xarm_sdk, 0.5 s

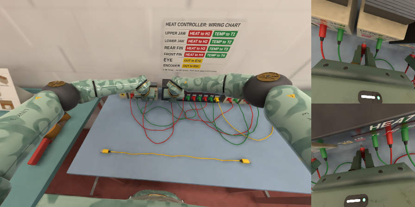R 628 -72 50, 42 0 -91, -1 -100 0, 12. L 628 91 49, 43 -2 -90, 0 -100 2, 12. Base. Camera 142 5 536, 68 4 -73, 6 -100 0
right.set_servo_cartesian([628.0, -71.6, 49.6, 179.9, -24.7, -0.4])
right.set_gripper_position(94)
left.set_servo_cartesian([628.2, 91.3, 48.7, 178.6, -25.4, 0.3])
left.set_gripper_position(97)
base.move(0.0, 0.0, 0.0)

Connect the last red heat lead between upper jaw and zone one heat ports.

right.set_servo_cartesian([649.6, -71.8, 50.2, 180.0, -25.3, -0.5])
right.set_gripper_position(0)
left.set_servo_cartesian([649.5, 91.3, 48.6, 178.5, -26.1, 0.4])
left.set_gripper_position(2)
base.move(-0.1, 0.2, 0.0)
